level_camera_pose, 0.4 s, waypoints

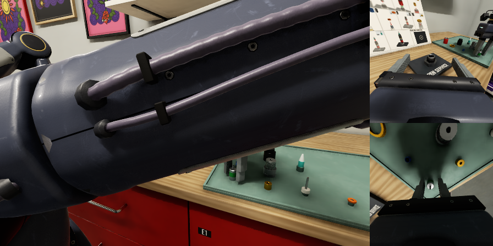R 117 259 420, 0 100 0, 48 0 -87, 34. L -114 225 584, 92 9 39, 39 0 -92, 110. Base. Camera 288, -1 29 96, 100 3 0
R529565355500600500548500413034 L472556396592509539539500408110 B500500500

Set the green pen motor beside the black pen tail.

hold
